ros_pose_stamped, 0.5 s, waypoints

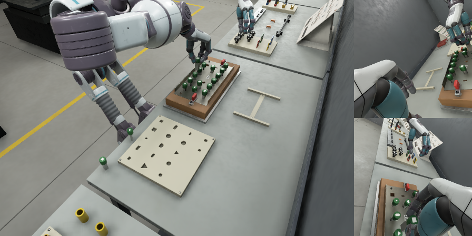R 460 117 1009, 0 1 -100, 43 90 1, 13, tips 23 40 153, 34 75 154, 9 73 154. L 523 484 1028, 29 -29 -91, -64 65 -41, 50, tips 21 -23 154, 30 -93 154, 6 -93 154. Base. Camera 925 -699 1567, -41 57 -71, 82 58 0
right_pose: {position: {x: 0.4597, y: 0.1171, z: 1.0094}, orientation: {x: -0.223, y: -0.975, z: -0.004, w: 0.001}}
right_gripper: {position: 0.0133}
right_thumb: {thumb_x: 0.0227, thumb_y: 0.0404, thumb_z: 0.1527}
right_index: {index_x: 0.0340, index_y: 0.0749, index_z: 0.1543}
right_middle: {middle_x: 0.0088, middle_y: 0.0732, middle_z: 0.1542}
left_pose: {position: {x: 0.5229, y: 0.4843, z: 1.0285}, orientation: {x: -0.371, y: 0.905, z: -0.192, w: 0.081}}
left_gripper: {position: 0.0497}
left_thumb: {thumb_x: 0.0206, thumb_y: -0.0232, thumb_z: 0.1535}
left_index: {index_x: 0.0301, index_y: -0.0932, index_z: 0.1544}
left_middle: {middle_x: 0.0061, middle_y: -0.0934, middle_z: 0.1542}
base: {forward: 0.0000, left: 0.0000, turn_left: 0.000}

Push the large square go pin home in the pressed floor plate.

right_pose: {position: {x: 0.4450, y: 0.2508, z: 0.9966}, orientation: {x: -0.258, y: -0.966, z: -0.010, w: -0.004}}
right_gripper: {position: 0.0002}
right_thumb: {thumb_x: 0.0227, thumb_y: 0.0564, thumb_z: 0.1477}
right_index: {index_x: 0.0323, index_y: 0.0667, index_z: 0.1515}
right_middle: {middle_x: 0.0080, middle_y: 0.0653, middle_z: 0.1503}
left_pose: {position: {x: 0.5229, y: 0.4845, z: 1.0287}, orientation: {x: -0.371, y: 0.905, z: -0.192, w: 0.081}}
left_gripper: {position: 0.0494}
left_thumb: {thumb_x: 0.0208, thumb_y: -0.0231, thumb_z: 0.1535}
base: {forward: -0.0001, left: 0.0001, turn_left: 0.000}
